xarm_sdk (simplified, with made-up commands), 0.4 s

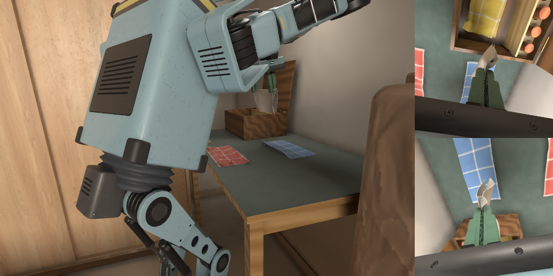R 454 -154 1032, 13 -9 -99, -81 56 -16, 2. L 543 -20 1029, 13 -9 -99, 81 -56 16, 3. Base. Camera -419 -574 1073, 71 66 -24, 67 -74 -6
right.set_servo_cartesian([453.8, -154.4, 1032.2, -171.1, -0.3, -124.5])
right.set_gripper_position(18)
left.set_servo_cartesian([543.0, -19.5, 1029.2, 170.9, 0.2, 55.6])
left.set_gripper_position(22)
base.move(0.0, 0.0, 0.0)

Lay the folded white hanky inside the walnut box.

right.set_servo_cartesian([527.0, -107.0, 1045.5, -167.3, -0.1, -124.6])
right.set_gripper_position(0)
left.set_servo_cartesian([617.2, 28.3, 1045.1, 166.7, -0.1, 55.4])
left.set_gripper_position(45)
